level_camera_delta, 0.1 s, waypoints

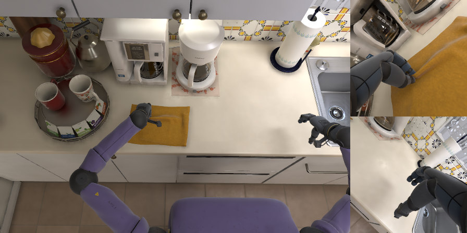R 542 975 393, 0 100 0, -16 0 99, 75, tips 17 -5 106, 26 85 107, 7 85 107. L -114 1095 509, 0 100 0, -1 0 -100, 0, tips 16 -32 106, 26 -42 107, 7 -42 107. Camera 1114, 1 91 42, 100 -1 0

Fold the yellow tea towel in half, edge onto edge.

R501501500500500500501t500500500i500500500m500501500 L502490500500499500500t504467483i500522485m500513493
